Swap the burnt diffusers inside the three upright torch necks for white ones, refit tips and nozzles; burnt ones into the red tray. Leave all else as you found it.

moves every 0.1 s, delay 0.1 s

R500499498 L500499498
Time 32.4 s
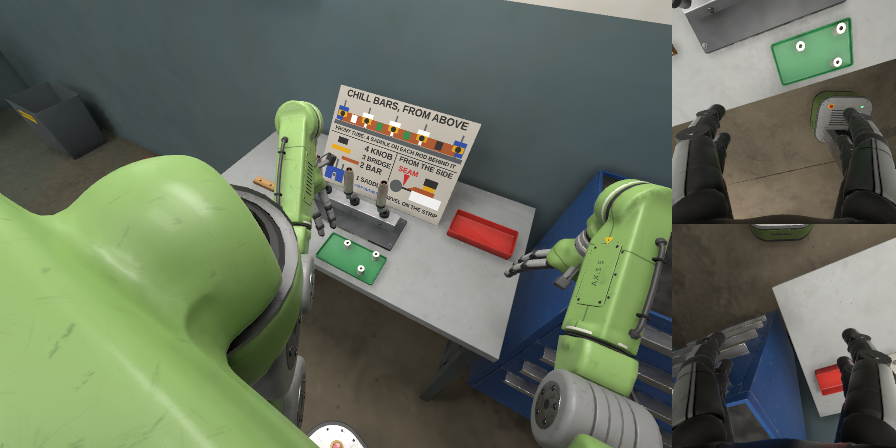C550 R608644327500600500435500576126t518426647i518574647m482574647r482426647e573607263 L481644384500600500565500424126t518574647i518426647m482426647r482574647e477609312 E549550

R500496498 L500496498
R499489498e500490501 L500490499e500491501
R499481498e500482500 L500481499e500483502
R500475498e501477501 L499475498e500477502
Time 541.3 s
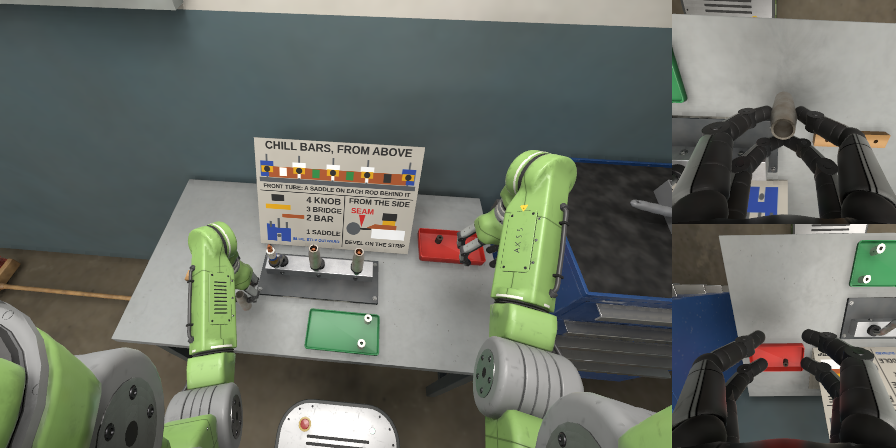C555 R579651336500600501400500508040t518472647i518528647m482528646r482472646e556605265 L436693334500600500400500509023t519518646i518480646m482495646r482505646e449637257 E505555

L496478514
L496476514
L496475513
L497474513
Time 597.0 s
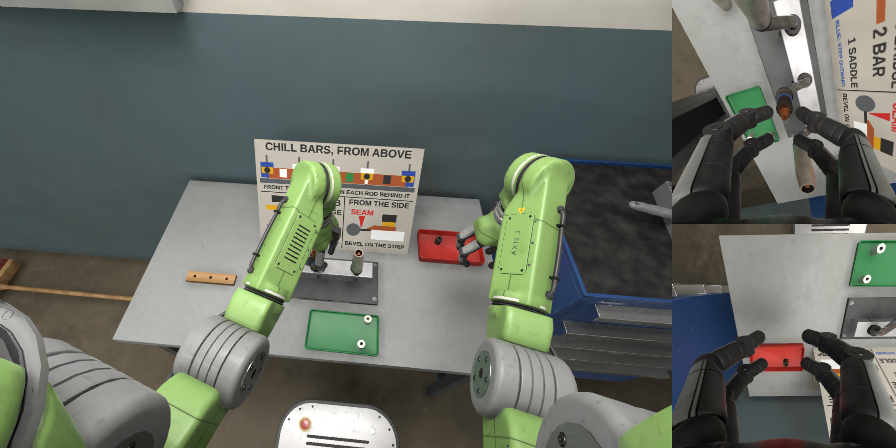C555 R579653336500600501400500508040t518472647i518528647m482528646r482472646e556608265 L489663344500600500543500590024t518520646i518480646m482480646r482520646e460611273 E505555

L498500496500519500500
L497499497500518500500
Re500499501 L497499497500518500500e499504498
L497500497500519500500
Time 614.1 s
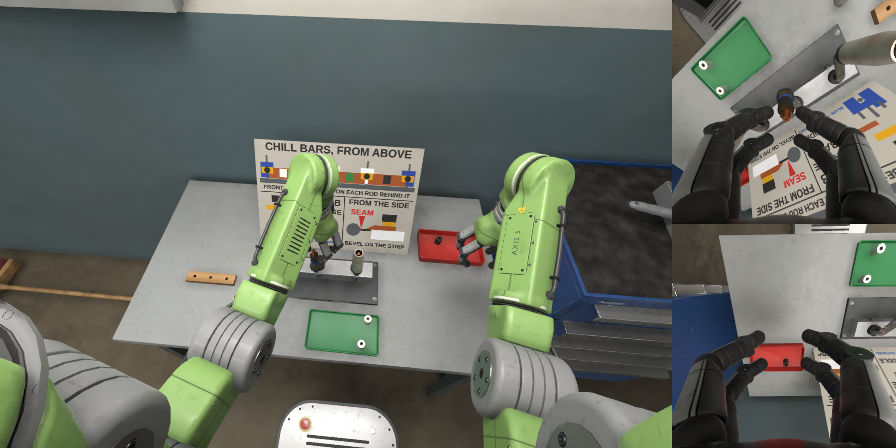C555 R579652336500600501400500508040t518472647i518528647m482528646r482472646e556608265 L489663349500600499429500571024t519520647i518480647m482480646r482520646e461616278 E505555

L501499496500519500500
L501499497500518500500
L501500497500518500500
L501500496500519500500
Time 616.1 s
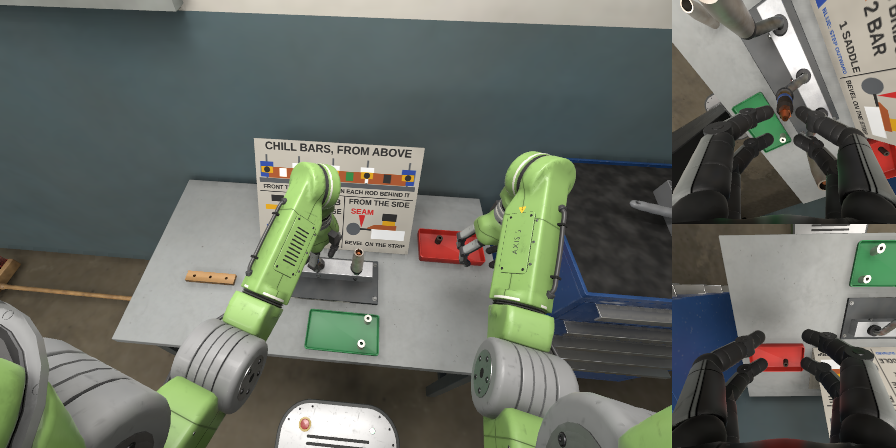C555 R579652336500600501400500508040t518472647i518528647m482528646r482472646e556607265 L489662343499600500562500579024t519520647i518480647m482480646r482520646e459611272 E505555

L497499497500518500500e499503499
L497499497500518500500e499501499
L497499497500519500500e499500499
Re500499501 L497500497500519500500e499503499
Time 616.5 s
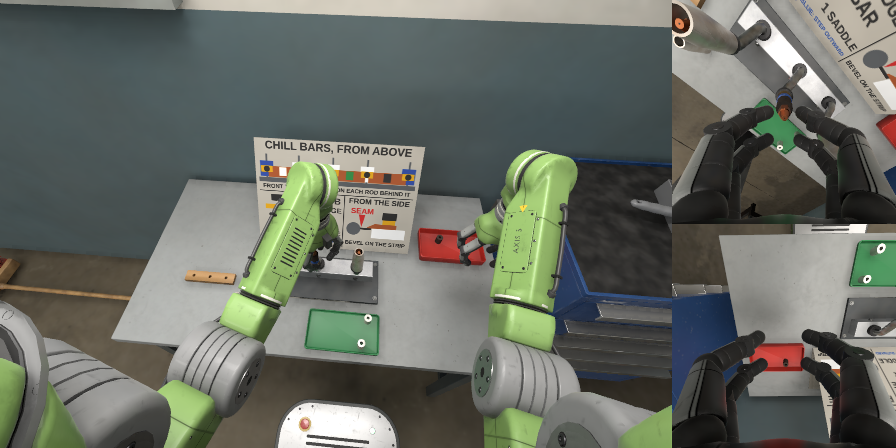C555 R579651336500600501400500508040t518472647i518528647m482528646r482472646e556607265 L488661342499600501581500558024t519520647i518480647m482480646r482520646e459611271 E505555

L497500498500519500500e499502500
L497500498500519500500
L496499498500519500500
L496499499500519500500
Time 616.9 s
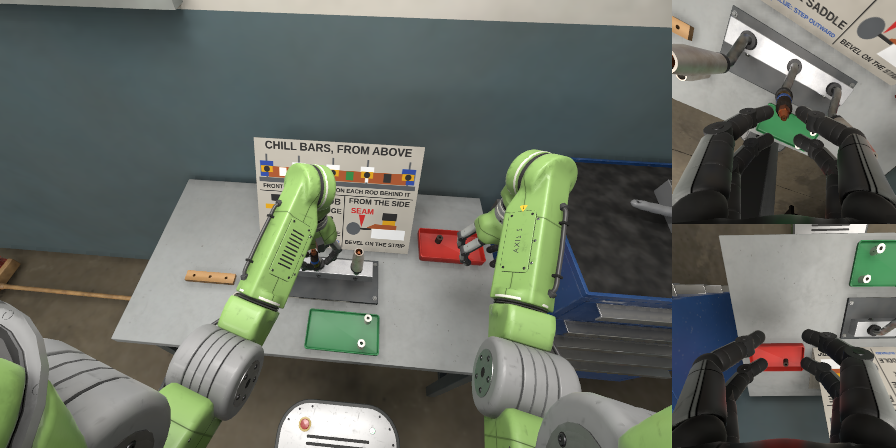C555 R579651336500600501400500508040t518472647i518528647m482528646r482472646e556607265 L486661341500600501595500532024t519520647i518480647m482480646r482520646e458611270 E505555

L496499500500519500500
L496500499500518500500
L497499499500518500500
L497499499500519500500
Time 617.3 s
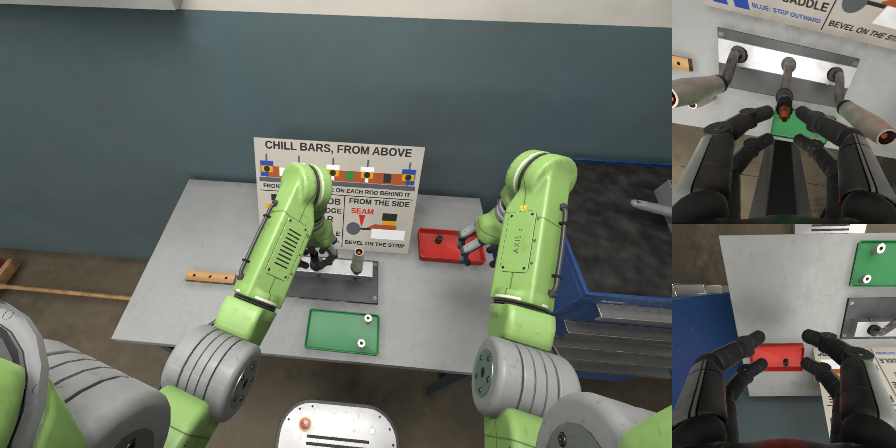C555 R579651336500600501400500508040t518472647i518528647m482528646r482472646e556607265 L485661341500600500600500504024t519520647i518480647m482480646r482520646e458610270 E505555

L497499499500517500500
L498499500500513500500
L498499500500508500500
L499500499
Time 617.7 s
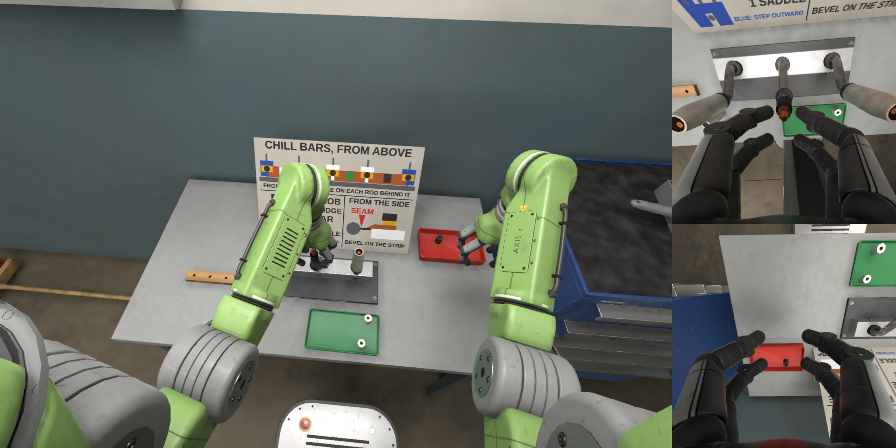C555 R579651336500600501400500508040t518472647i518528647m482528646r482472646e556607265 L484661342500600500598500479024t519520647i518480647m482480646r482520646e457608270 E505555

hold
hold
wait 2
L498500498t500496499i500503500m500502500r500498500
Re500499501 Lt500497499i500503499e500506500
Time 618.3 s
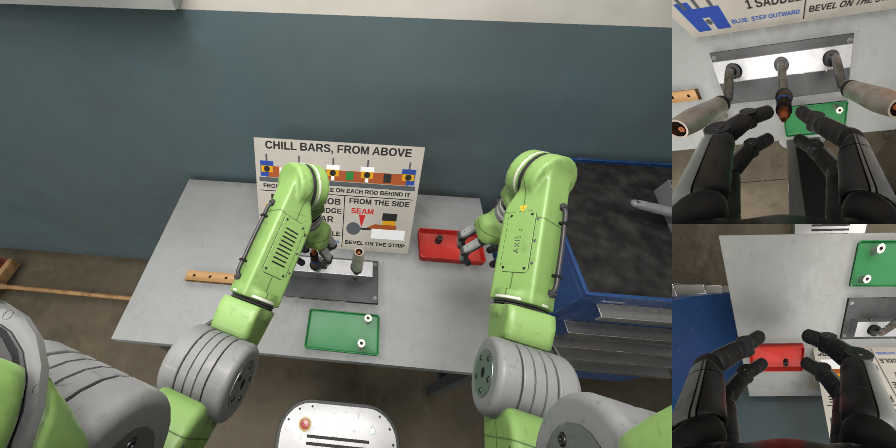C555 R579651336500600501400500508040t518472647i518528647m482528646r482472646e556607265 L484661341500600500597500476024t519520647i518480647m482480646r482520646e457608270 E505555

L499500498t500494498i500508497m500508498r500493498
Lt500499500i500502500m500503500r500497500
Lt500497499i500504499m500504499r500496499
Lt500493498i500509497m500509497r500491497
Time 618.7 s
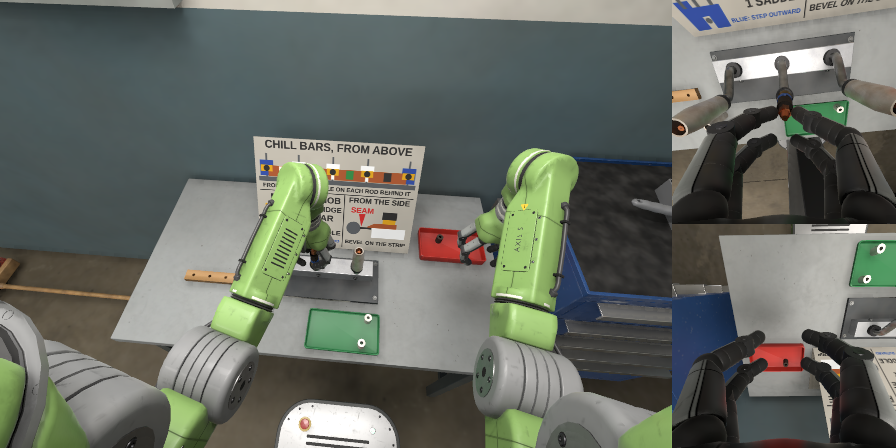C555 R579650336500600501400500508040t518472647i518528647m482528646r482472646e556606265 L483661341500600500597500476014t519515646i518486645m482485645r482515645e457609269 E505555

Lt500489496i500515494m500514494r500486494
hold
Li500514495r500493498
Lt500491497m500506498
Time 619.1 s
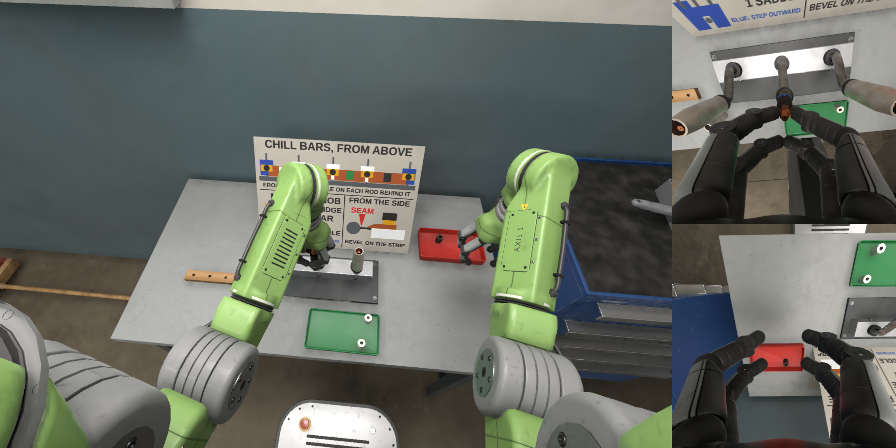C555 R579650336500600501400500508040t518472647i518528647m482528646r482472646e556606265 L483661341500600500597500476009t519513645i518488645m482494642r482506642e457609269 E505555

hold
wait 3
L500500499500496500500
L500500499500492500500
L501500499500487500500
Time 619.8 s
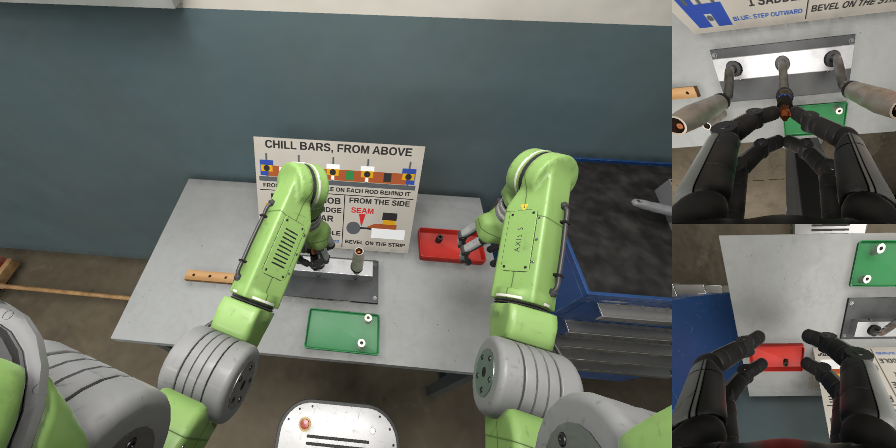C555 R579650336500600501400500508040t518472647i518528647m482528646r482472646e556606265 L484661341500600500598500480009t519513646i518488645m482494643r482506643e457609269 E505555

L502500499500483500500
L502500499500481500500
L502500499500481500500
L502500499500481500500
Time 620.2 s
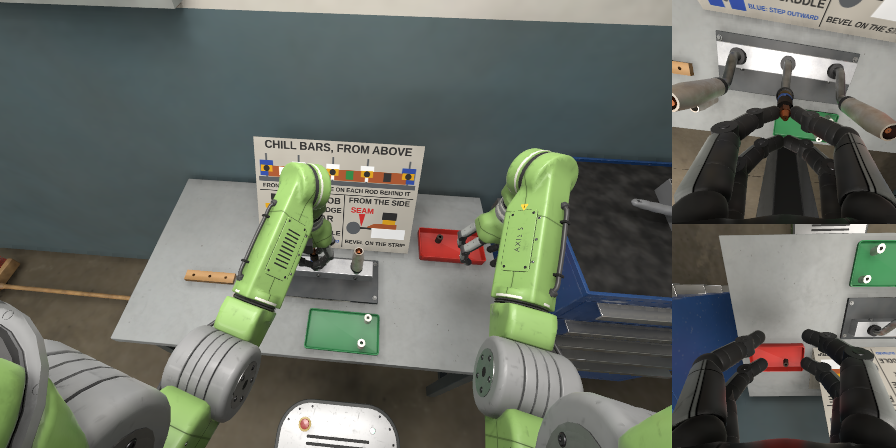C555 R579650336500600501400500508040t518472647i518528647m482528646r482472646e556606265 L485661341500600500600500506009t519513646i518488645m482494643r482506643e457611270 E505555

L502500499500481500500
L502500499500481500500
L502500500500480500500
L502500500500481500500
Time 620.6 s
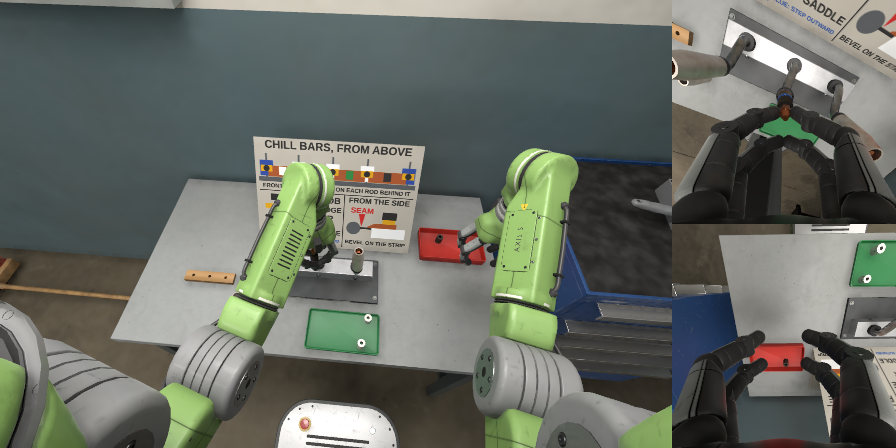C555 R579650336500600501400500508040t518472647i518528647m482528646r482472646e556606265 L486661341499600500594500534009t519513646i518488645m482494643r482506643e458612270 E505555

L502500500500481500500
L502500500500481500500
L501500500500481500500
L501500501500481500500t500490495
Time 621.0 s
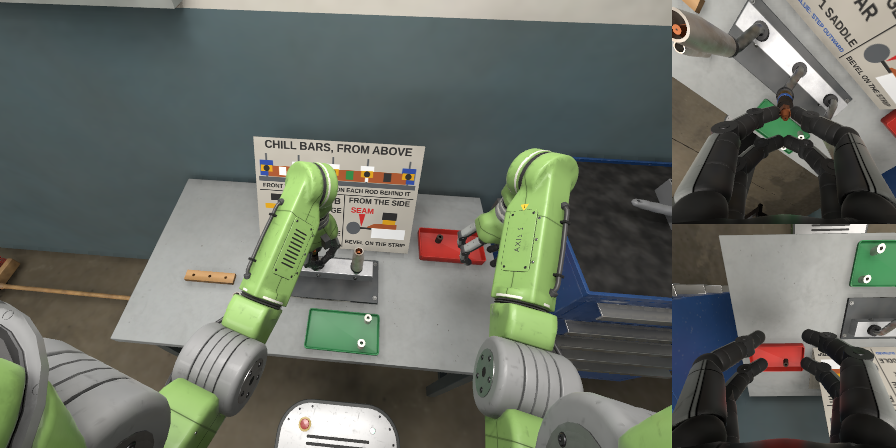C555 R579650336500600501400500508040t518472647i518528647m482528646r482472646e556606265 L487661342499600500580500560009t519513646i518489645m482494643r482506643e459614272 E505555

L501500501500481500500
L501500501500481500500
L501500501500481500500
L501499501500481500500
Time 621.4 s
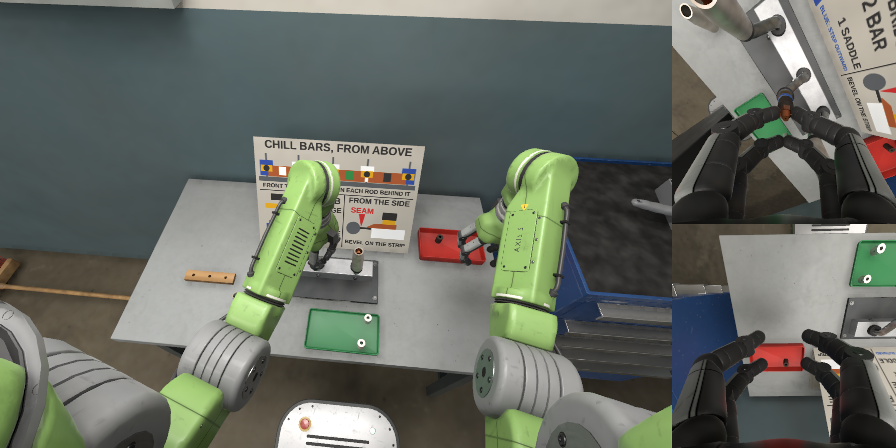C555 R579650336500600501400500508040t518472647i518528647m482528646r482472646e556606265 L488661343499600500559501580009t519514646i518489645m482494643r482506643e459615273 E505555

L501499501500481499500
L500499501501481499500
L500500501500481500500
L500500501500481500500
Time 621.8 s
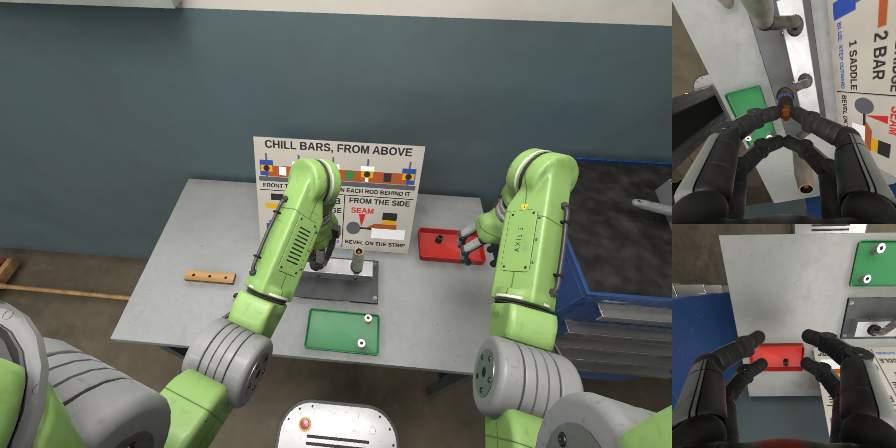C555 R579650336500600501400500508040t518472647i518528647m482528646r482472646e556606264 L489661343500600500534500594009t519514646i518489645m482494643r482506643e460617274 E505555

L500500501500481500500
L499499501500481500500
L499499501500481500500
L499499501500481500500
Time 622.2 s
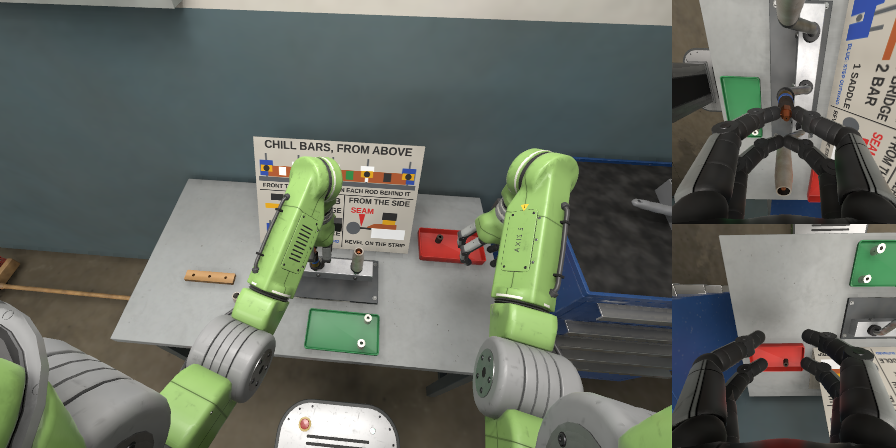C555 R579650336500600501400500508040t518472647i518528647m482528646r482472646e556606264 L490661345500600500506500600009t519514646i518489645m482494643r482506643e461618276 E505555

L499499501500481500500
L498499501500481500500
L498500501500481500500t500489496i500511495
L498500502500481500500
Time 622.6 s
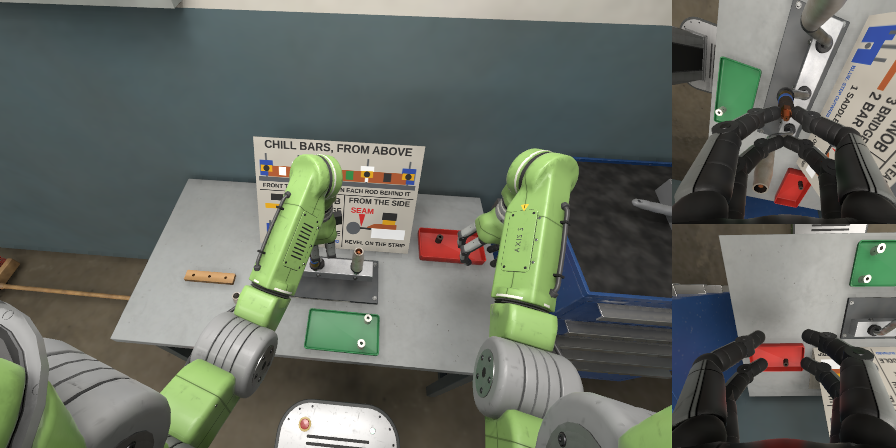C555 R579650336500600501400500508040t518472647i518528647m482528646r482472646e556606264 L490661346500600500477500597009t519514646i518489645m482494643r482506643e461619277 E505555

L498499502500481500500
L498499501500481500500
L497499501500481500500
L497500502500481500500
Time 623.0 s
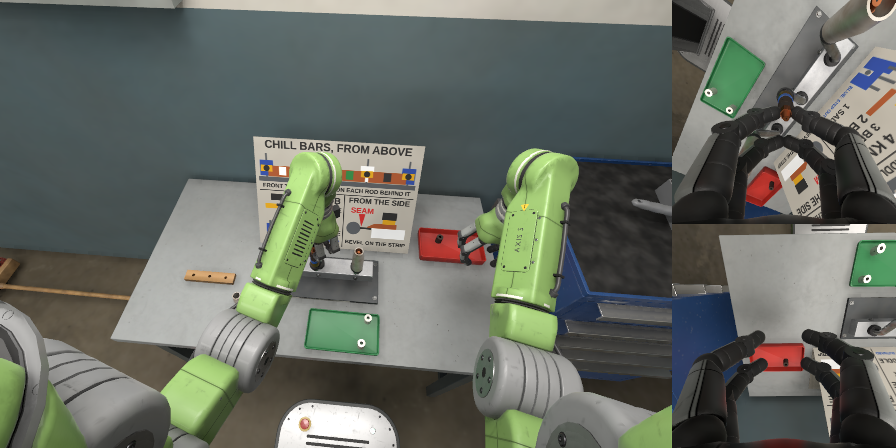C555 R579650336500600501400500508040t518472647i518528647m482528646r482472646e556606264 L489661348499600500450500587009t518514646i518489645m482494643r482506643e462620279 E505555

L497500501500481500500
L497499501500481500500e500499502
L498500501500481500500e500498502
L497500500500481500500e500500502
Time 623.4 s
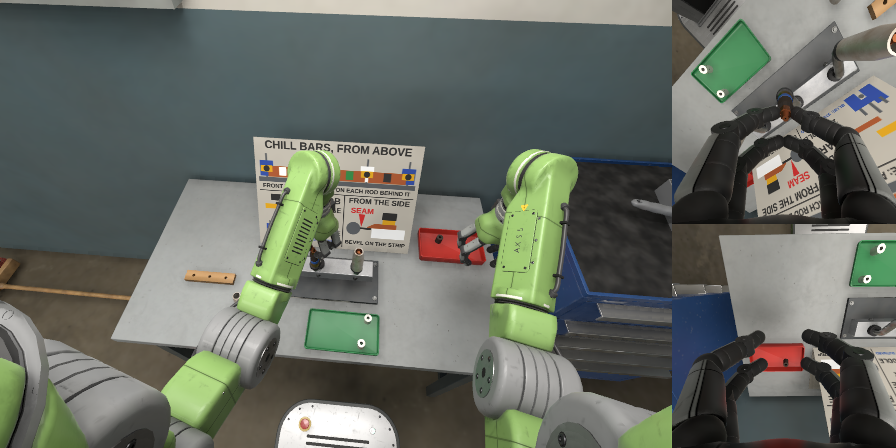C555 R579651336500600501400500508040t518472647i518528647m482528646r482472646e556606264 L488661349499600499427500569009t518513646i518489645m482494643r482506643e462621280 E505555

L497499500500481500500
L497499500500481500500
L497499500501481500500e499499500
L497499500501481500500e499498500
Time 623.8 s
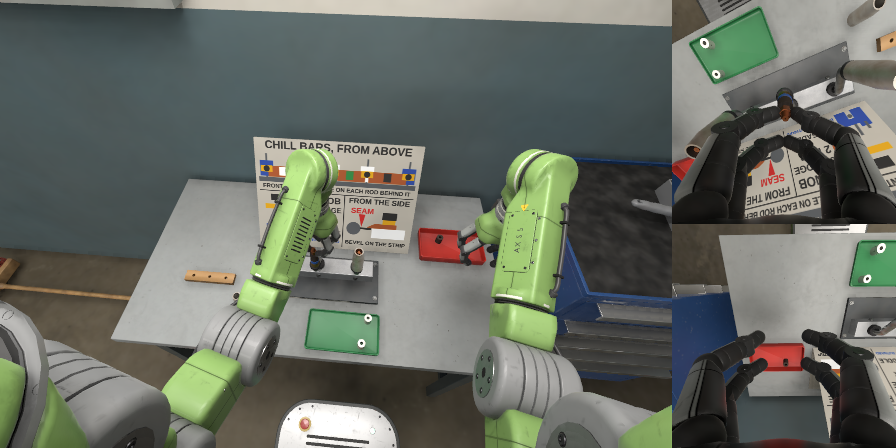C555 R579651336500600501400500508040t518472647i518528647m482528646r482472646e556606264 L487661350499600499411500545009t518513646i518489645m482494643r482506643e462621281 E505555

L496500500500481500500
L496500499500481499500
Re500501501 L497500499500481499500e499499500
L497499499500481500500
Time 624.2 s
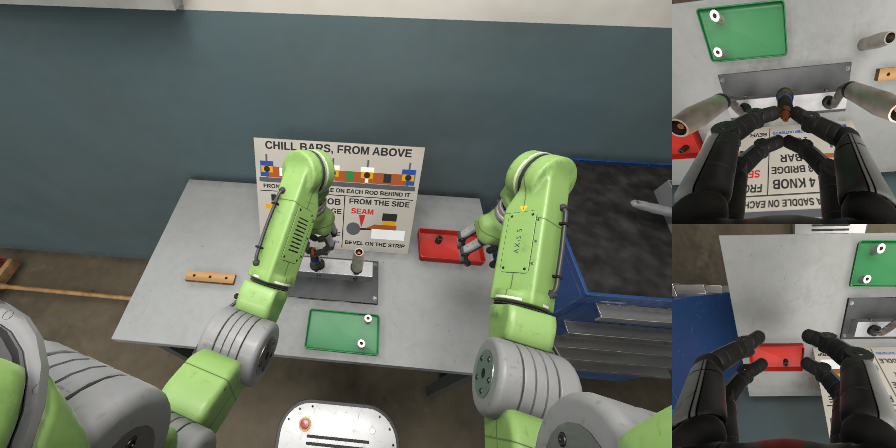C555 R579651336500600501400500508040t518472647i518528647m482528646r482472646e556606264 L486662350500600500402500517009t518513646i518489645m482494643r482506643e461622281 E505555

L497499498500481500500
L497499498500481500500
L497499498500481500500
L497499498500481500500
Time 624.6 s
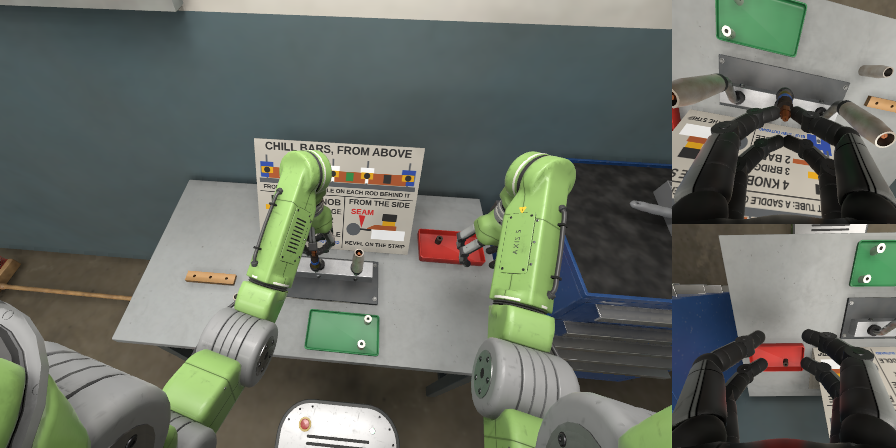C555 R579652336500600501400500508040t518472647i518528647m482528646r482472646e556607264 L485662350500600499401500488009t518513646i518489645m482494643r482506643e461623281 E505555

L497499497500481500500t500489495i499512495
L497500497500481500500i499512495
L497500497500481500500i499512495
L497499497500481500500i499512495
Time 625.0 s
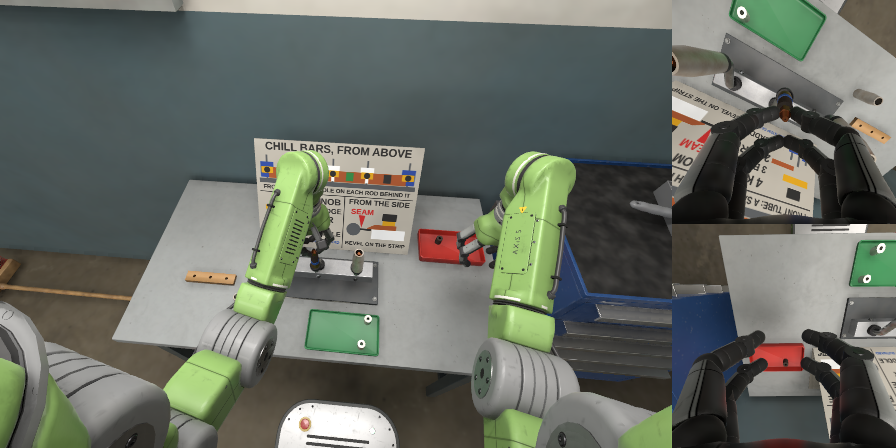C555 R579652336500600501400500508040t518472647i518528647m482528646r482472646e556607264 L483662350500600500408500460009t518513646i518488645m482494643r482506643e460624281 E505555

L497499497500481500500i498513495
L498499497500482500500i498513495
L498499497500482500500i498513495
L497499496500481500500i498513495
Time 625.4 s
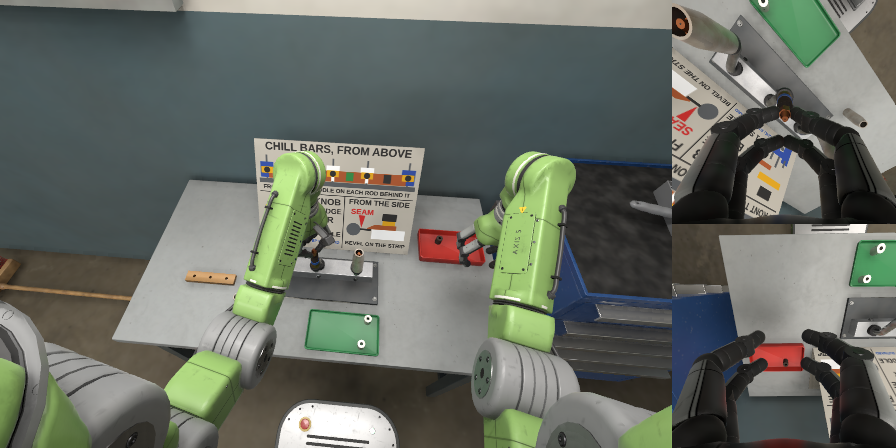C555 R579652336500600501400500508040t518472647i518528647m482528646r482472646e556607264 L482662350500600500423500436009t518513645i518488645m482494643r482506643e460626280 E505555

L497499496500481500500i498513495
L498499496500481500500t501490496i498513494
L498499496500481500500i498514494
L498500496500481500500i498514494
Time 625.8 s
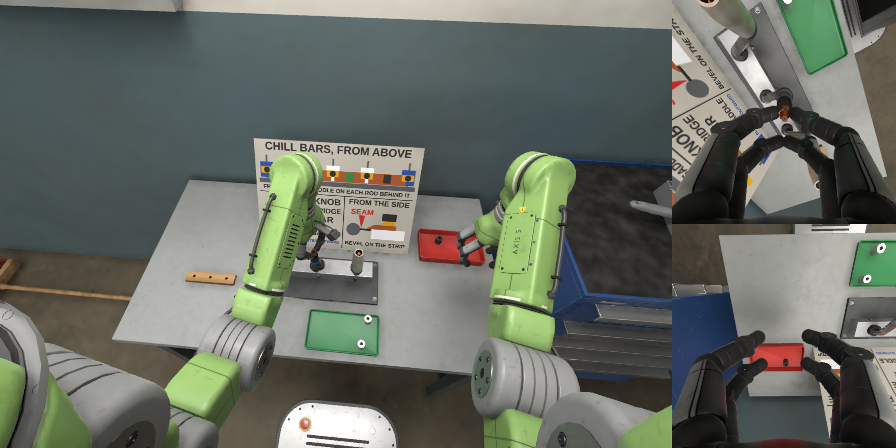C555 R579652336500600501400500508040t518472647i518528647m482528646r482472646e556607264 L481662348500600500445500416009t519513645i518488646m482494643r482506643e459627279 E505555

L499500496500481500500i498514494
L499500496500481500500i498513494
L499500496500482500500t500490496i498513495
L499499496500482500500i498513495
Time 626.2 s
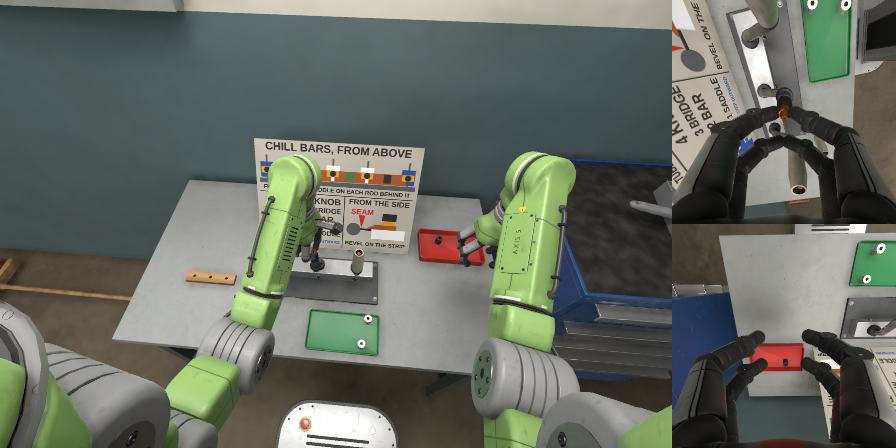C555 R579652336500600501400500508040t518472647i518528647m482528646r482472646e556607265 L480662348501600500472500404009t519513646i518488645m482494643r482506643e459628279 E505555

L499499496500481500500i498513495
L500499496500481500500i498514494
L500500495500481500500i498514494
L500500495500481500500i498514494
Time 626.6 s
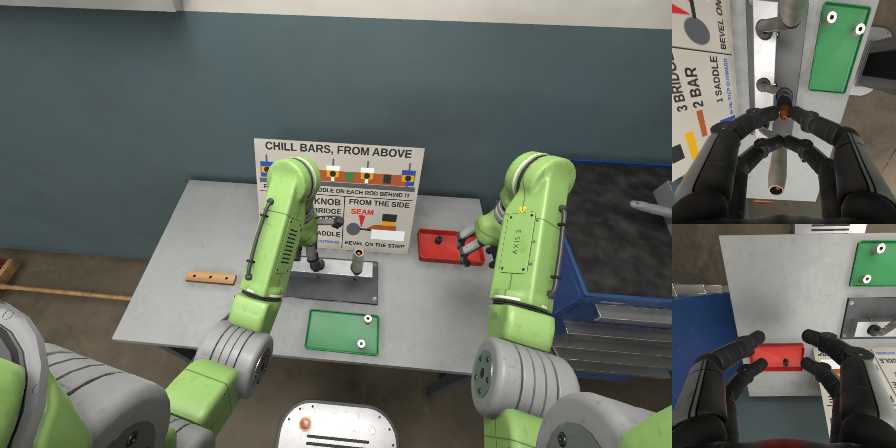C555 R579652336500600501400500508040t518472647i518528647m482528646r482472646e556607265 L480662346501600500500500400009t519513646i518488646m482494643r482506643e459628277 E505555

L500500496500481500500i498514494
L500500496500481500500i498514494
L500499496500482500500i498514494
L500500497500486500500i498514494
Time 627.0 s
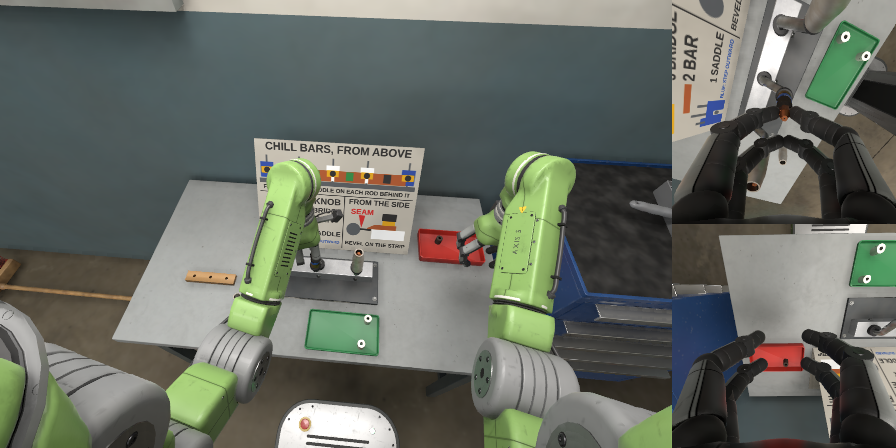C555 R579652336500600501400500508040t518472647i518528647m482528646r482472646e556607265 L480662345501600500529500404009t519512646i518488646m482494643r482506643e458628276 E505555

L500500498500490500500i498514494
L500500498500494500500i498514494
Li498513494
Li498514494
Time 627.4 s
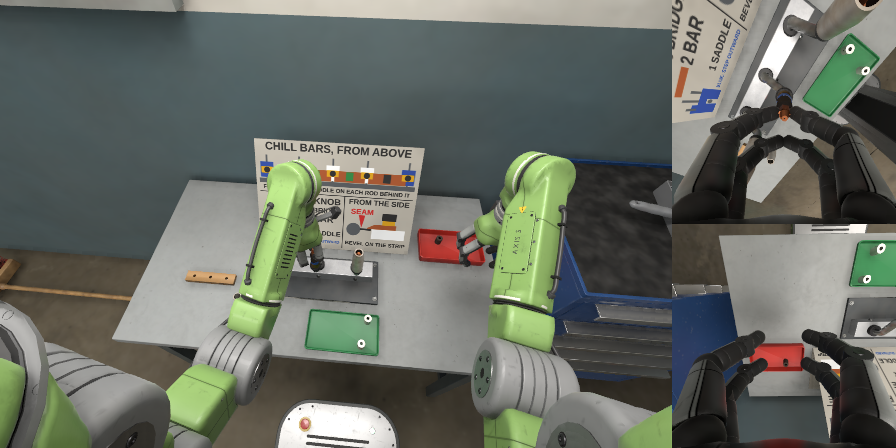C555 R579652336500600501400500508040t518472647i518528647m482528646r482472646e556607265 L480662344501600500541500409009t519512646i518488645m482494643r482506643e458628276 E505555

Li498514494
Li498514495
Li498514495
Li498514495
Li498514494
Lt500493497i498511496m500505498r500496498
Lt500498499i499504499m500502499r500498499
Lt500501500i500499500m500499500r500501500
Lt500501500i500499500r500501500
Lt500502500i500498500m500498500r500502500
Lt500502500i500498500m500498500r500502500
Lt500504500i500496500m500496500r500504500
Lt500503500m500495501r500505501
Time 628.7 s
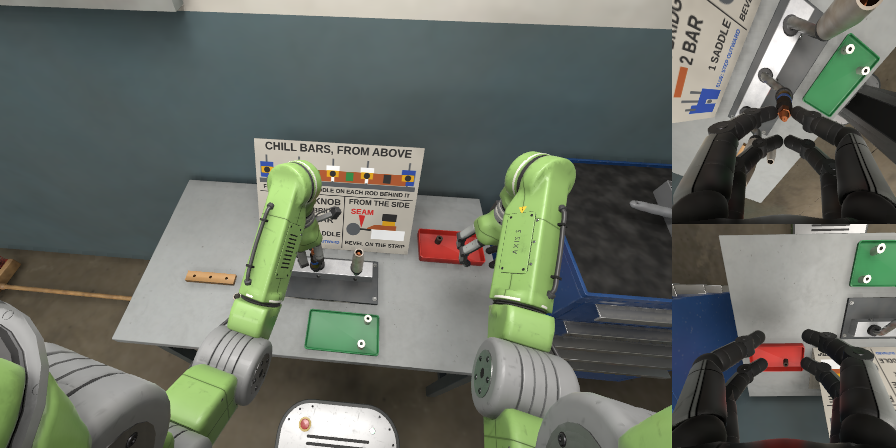C555 R579652336500600501400500508040t518472647i518528647m482528646r482472646e556607265 L480662344501600500541500409015t519515646i518485646m482492643r482508643e458628275 E505555

Lt500503500i500497500m500493502r500507502
Lm500493502r500507502
L499499499500501500500i500498500m500494502r500506502
L499499500500504500500t500501501
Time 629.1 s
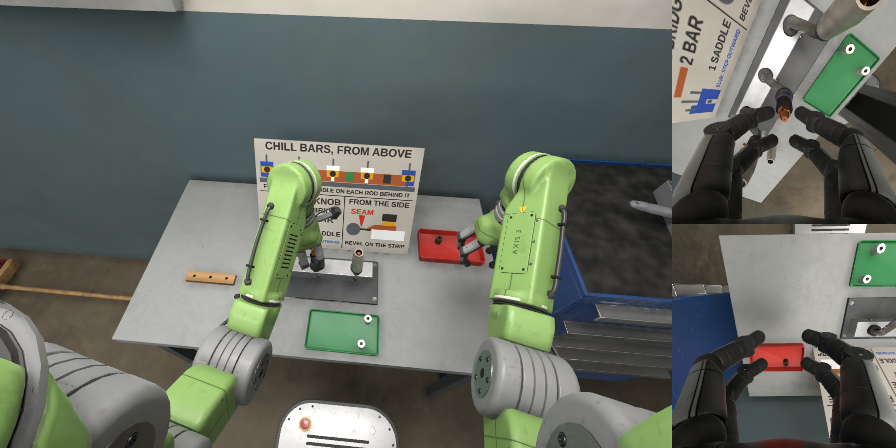C555 R579652336500600501400500508040t518472647i518528647m482528646r482472646e556607265 L480662344500600500541500409022t519519646i518481646m482485645r482515645e458628275 E505555

L499499500500508500500m500497501r500503501
L499499501500513500500
L499500502500517500500
L499499502500519500500
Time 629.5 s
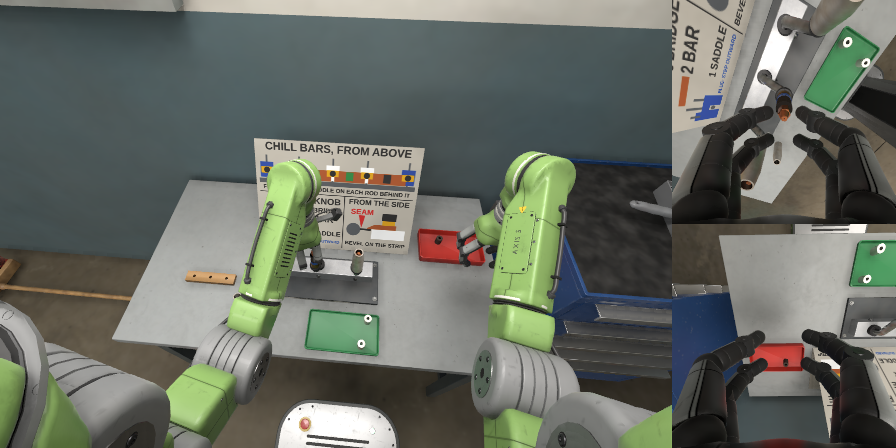C555 R579652336500600501400500508040t518472647i518528647m482528646r482472646e556607265 L480662345500600500530500405024t519520647i518480646m482481646r482519646e458627276 E505555

L499499502500519500500
L499500501500519500500
L500499502501519500500
L500499502500519500500
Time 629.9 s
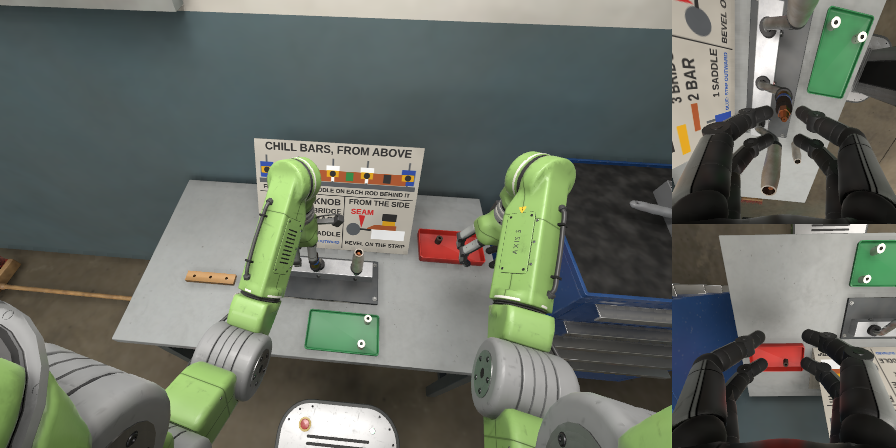C555 R579652336500600501400500508040t518472647i518528647m482528646r482472646e556607265 L480662346500600500501500400024t519520647i518480646m482480646r482520646e458626277 E505555

L500499502500519500500
L500499502500519500500
L501499502500519500500
L501499503500519500500
